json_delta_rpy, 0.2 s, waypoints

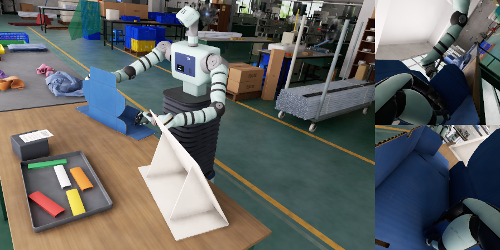R 630 -151 818, 3 0 -100, 24 97 1, 0, tips 13 32 103, 17 41 104, 4 41 104. L 530 106 833, 19 -64 -74, -12 74 -67, 2, tips 13 -32 105, 17 -47 105, 3 -46 106. Base. Camera 1388 1231 1462, -68 -61 -40, -70 71 10

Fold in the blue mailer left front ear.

{"right": {"position": {"x": -1.5, "y": -0.5, "z": -7.6}, "rotation": {"roll": 0.0, "pitch": 0.3, "yaw": 0.0}, "thumb": {"thumb_x": 4.9, "thumb_y": 35.0, "thumb_z": -22.0}, "index": {"index_x": -2.0, "index_y": -21.5, "index_z": -13.2}, "middle": {"middle_x": 0.8, "middle_y": -11.8, "middle_z": -7.2}}, "left": {"position": {"x": 4.2, "y": -4.8, "z": -0.7}, "rotation": {"roll": -0.2, "pitch": 0.5, "yaw": -1.0}, "grip": 0.03, "thumb": {"thumb_x": 0.1, "thumb_y": -0.7, "thumb_z": 0.1}, "index": {"index_x": 0.0, "index_y": -0.1, "index_z": 0.0}, "middle": {"middle_x": -0.1, "middle_y": -0.7, "middle_z": 0.3}}, "base": {"forward": 0.2, "left": 0.0, "turn_left": 0.0}}
